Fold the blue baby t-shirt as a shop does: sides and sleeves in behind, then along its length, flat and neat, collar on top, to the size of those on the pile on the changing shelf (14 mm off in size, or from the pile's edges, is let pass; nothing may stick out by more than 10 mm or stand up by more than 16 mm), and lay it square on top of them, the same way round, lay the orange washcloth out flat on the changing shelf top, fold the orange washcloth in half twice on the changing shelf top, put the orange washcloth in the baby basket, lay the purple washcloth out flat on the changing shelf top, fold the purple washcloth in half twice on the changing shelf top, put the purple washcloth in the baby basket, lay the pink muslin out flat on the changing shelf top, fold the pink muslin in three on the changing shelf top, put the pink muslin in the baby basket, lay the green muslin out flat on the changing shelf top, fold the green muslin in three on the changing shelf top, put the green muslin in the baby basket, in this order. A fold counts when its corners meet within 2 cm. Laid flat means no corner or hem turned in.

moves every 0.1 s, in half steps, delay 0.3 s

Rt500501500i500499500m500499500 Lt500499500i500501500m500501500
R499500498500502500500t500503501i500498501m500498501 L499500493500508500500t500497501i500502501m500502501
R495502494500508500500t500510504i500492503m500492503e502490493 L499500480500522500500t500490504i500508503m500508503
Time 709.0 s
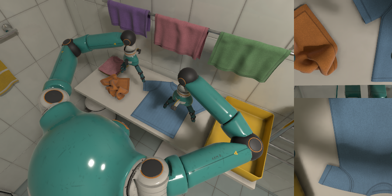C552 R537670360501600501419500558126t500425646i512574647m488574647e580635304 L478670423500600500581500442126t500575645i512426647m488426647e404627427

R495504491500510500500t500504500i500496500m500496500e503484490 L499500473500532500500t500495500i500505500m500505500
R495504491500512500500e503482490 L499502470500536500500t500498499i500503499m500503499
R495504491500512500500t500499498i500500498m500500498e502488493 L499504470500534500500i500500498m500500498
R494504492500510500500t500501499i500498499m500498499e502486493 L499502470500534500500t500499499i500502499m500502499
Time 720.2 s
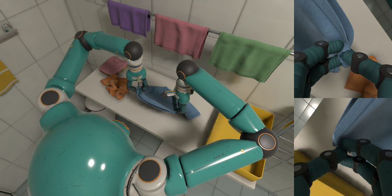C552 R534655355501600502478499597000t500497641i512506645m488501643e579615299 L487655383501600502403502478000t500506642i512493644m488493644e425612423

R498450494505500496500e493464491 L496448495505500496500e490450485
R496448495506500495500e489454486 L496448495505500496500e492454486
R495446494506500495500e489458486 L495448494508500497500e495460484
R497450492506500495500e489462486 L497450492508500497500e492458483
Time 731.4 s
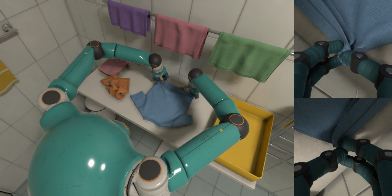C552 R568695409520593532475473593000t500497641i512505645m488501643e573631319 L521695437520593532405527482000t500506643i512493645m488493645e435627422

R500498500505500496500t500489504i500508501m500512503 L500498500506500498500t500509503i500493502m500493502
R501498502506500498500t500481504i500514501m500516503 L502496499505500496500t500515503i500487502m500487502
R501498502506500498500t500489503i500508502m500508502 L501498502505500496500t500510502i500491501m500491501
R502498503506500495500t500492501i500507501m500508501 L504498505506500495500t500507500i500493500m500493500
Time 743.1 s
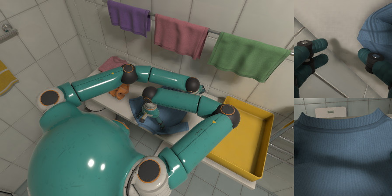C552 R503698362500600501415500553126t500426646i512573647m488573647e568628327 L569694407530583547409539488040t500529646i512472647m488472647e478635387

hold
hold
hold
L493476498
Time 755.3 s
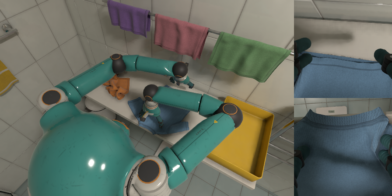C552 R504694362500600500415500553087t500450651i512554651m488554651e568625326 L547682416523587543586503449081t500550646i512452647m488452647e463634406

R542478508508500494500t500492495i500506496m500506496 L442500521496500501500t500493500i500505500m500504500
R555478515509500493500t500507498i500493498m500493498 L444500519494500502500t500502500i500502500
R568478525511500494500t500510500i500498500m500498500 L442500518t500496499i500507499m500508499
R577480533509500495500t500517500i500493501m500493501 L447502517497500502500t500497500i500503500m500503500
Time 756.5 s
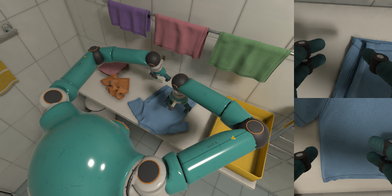C552 R540683376510598516415500553064t500458646i512540647m488539647e578618307 L519680426523591536585500447046t500533645i512470646m488470646e433635423

R544514539506500495500i500495500m500491500
R542518540506500498500t500506500i500495500m500495500
R537520537506500498500t500505500i500495500m500495500
R523514523t500502500i500498500m500498500
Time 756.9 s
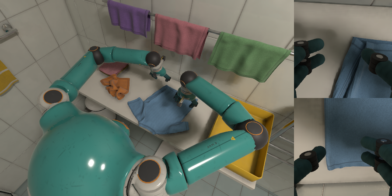C552 R551685384512597519415500553044t500470646i512530647m488531647e578621307 L519680426522591536585500447049t500534645i512467646m488467646e433635423

Rt500508498i500494499m500493499
R501500502t500501500i500497500m500497500
R500500500t500506498i500496499m500496499
Rt500498500i500500501m500501500 L499502498500502503500t500501500i500499500m500499500
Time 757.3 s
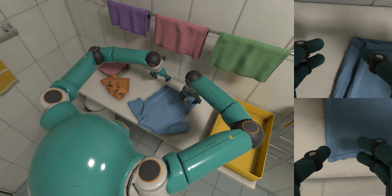C552 R558688390514597522415500553034t500475646i512526647m488526647e578624309 L519680426522591536585500447050t500534645i512467646m488467646e434635423

R498500501m500501500 L493504498500514503500
R498500501501500502500t500497501i500501500 L488504494500526503500t500502500i500498500m500498500
R497500502 L483506495499532506500
R497500502502500503500 L485506494499534506500t500502500i500498500m500498500
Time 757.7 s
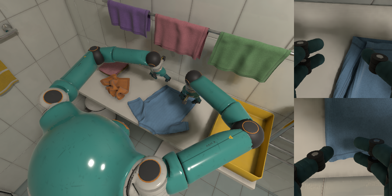C552 R558688390514596522415500553028t500477645i512523647m488523646e578624309 L519681425523591535583501444051t500534645i512467646m488467646e433635423

L487506493499534506500
R500502503501500504500 L489506493498534504500t500502500i500498500m500498500
L491506495498532504500t500502500
R497502502501498502500 L491508495499534506500t500502500i500498500m500498500
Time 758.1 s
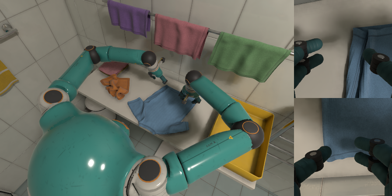C552 R557688391512596524415498553030t500476645i512523646m488523646e578624309 L516682424527592528566504425054t500536645i512465646m488465646e427635425

R497500502501498502500 L491508495501534504500t500502500
R500500503502498503500 L491508495499532506500t500502500i500498500m500498500
L493506495498532504500
R501502502501500502500 L496506495498534504500t500502500i500498500m500497500
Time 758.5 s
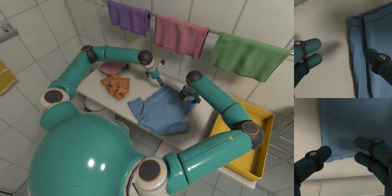C552 R557688391510596524415496552030t500476645i512523646m488523646e578625309 L514683423530593522548505412057t500538645i512463646m488464646e424636426

R498504501501500502500 L496508498499534506500
R498504501502500503500 L497508500501534504500t500502500i500498500
R500502503e500496500 L497508500501532504500
R500502503500498503500 L499508498498532504500t500502500i500498500m500498500
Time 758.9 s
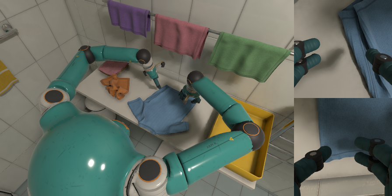C552 R557689392508596526415494552030t500476645i512523646m488523646e578626308 L513685421531594513521506403062t500540645i512461646m488461646e420636426

R500502503 L503508498498532501500
R498502501501500502500 L506508498500530497500
R500504503 L511508494499530496500
R501506502 L514508492498530494500t500501500i500499500
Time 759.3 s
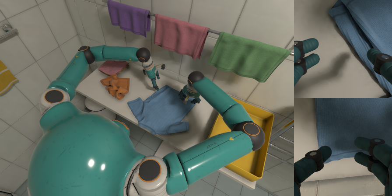C552 R557689392507596526414492551030t500476645i512523646m488523646e578625308 L512686421531595506500506400065t500542645i512460646m488460646e420637426

R501508502 L518510488498530494500
R501508502 L520512489499530496500i500498500m500499500
R500508503 L521510488499530496500
R500510503 L521510488498530494500t500501500
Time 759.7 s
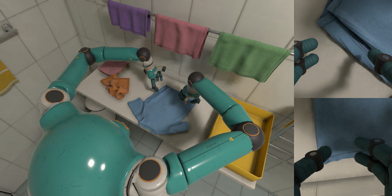C552 R557690393506596527414491551030t500476645i512523646m488523646e578626308 L516688419535594496475505403067t500542645i512459646m488459646e420640426

R500510500 L520510489498528494500
R500510500 L515510490498528494500t500501500m500499500
R501510502 L512510493501530494500
R501510502 L508512497501528494500
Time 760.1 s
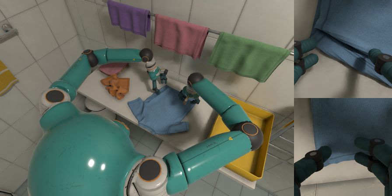C552 R557692393506596527414491551030t500476645i512523646m488523646e578627309 L520691416537592487454506411068t500543645i512458646m488458646e423643425

R500510500 L504512499499518496500
R500512500 L500512500
R500512500 L500512500
R500514500 L500514500
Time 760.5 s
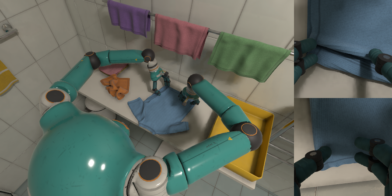C552 R557694393506596527414491551030t500476645i512523646m488523646e578628309 L522693415537591480439508421069t500544645i512458646m488458646e425645425

R499516498 L500514500
R500514500 L500514500
R500510500
hold
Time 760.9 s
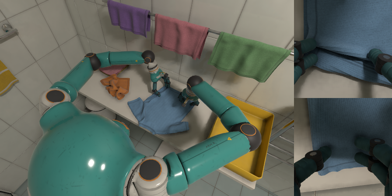C552 R557697393506596527414492551030t500476645i512523646m488523646e578630309 L522696415537590479439508421069t500544645i512458646m488458646e425647424

hold
Rt500499501 Li500499501
L501498502501502502500
L501490502501512502500t500501500
Rt500498501 L503480500501524502500
L502484499500528503500
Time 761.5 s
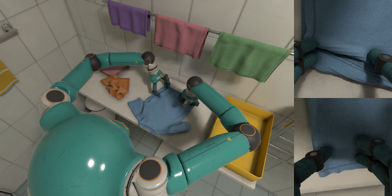C552 R557697393507596527414492551029t500477645i512523646m488523646e578630309 L522697415537590480439508421069t500543645i512457646m488458646e425647424

Ri500499501 L501494502502526503500
L500500503502526503500
L500502503502524503500
Rt500498501 L500508500501514502500
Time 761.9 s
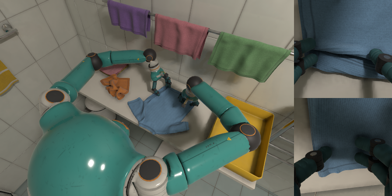C552 R557697393507596527414492551030t500477645i512523646m488523646e578630309 L522694415533591475428507431070t500544645i512457647m488458646e428646424

L501512502
L501514502
R500510500 L501512502500500500500
L500508503
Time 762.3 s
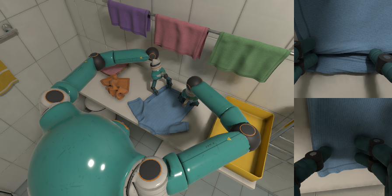C552 R557697393507596527414492551030t500476645i512523647m488523646e578630309 L522694415527592472418507443070t500544645i512457647m488458646e431645423

L498504504
L495504507
Rt500498501 L493504508
L490502510
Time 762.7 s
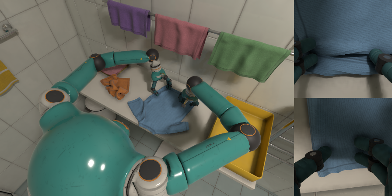C552 R557697393507596527414492551030t500476645i512522647m488523646e578630309 L522696415527592472418507443070t500544645i512457647m488458646e431647423

Ri500501499 L490502513
L488502514t500500501
L487502516
L487502516
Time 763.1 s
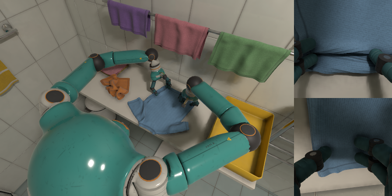C552 R557697393507596527414492551030t500476645i512523647m488523646e578630309 L520697416527592472418507443070t500544645i512457647m488458646e430647423

L485504517
L485504517
Rt500498502 L485504517
L487504516t500502500
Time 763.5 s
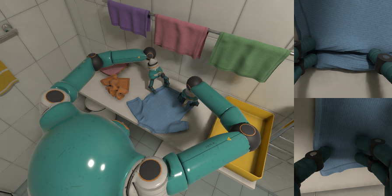C552 R557697393507596527414492551030t500476645i512524646m488523646e578630309 L518696419527592472418507443069t500543646i512457647m488458646e427646424

L487504516
L484504515
L484504515
Rt500497501 L484504515
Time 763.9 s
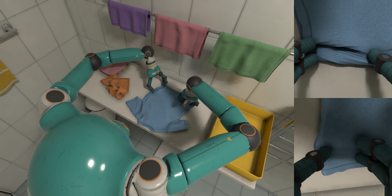C552 R557697393507596527414492551030t500476646i512524646m488523646e578630309 L515696422528592472418507443069t500543646i512457647m488458646e425646425

L487502516
Rt500497500 L487502516t500502500
L487502516
L488502514t500501499
